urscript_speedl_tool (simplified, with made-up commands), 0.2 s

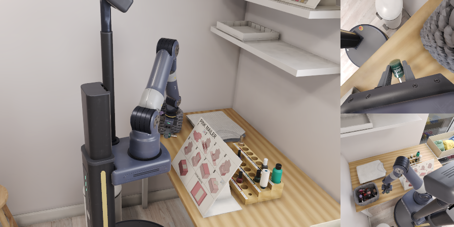R 23 973 1723, -12 99 2, 13 0 99, 31. Base. Camera 1034, 2 44 90, 100 -4 0

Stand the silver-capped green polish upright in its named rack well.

speedl(in_tool([-0.013, -0.012, 0.071, 0.01, -0.02, -0.02]), a=5)
rq_move(195)
set_base([0.000, 0.000, 0.00])
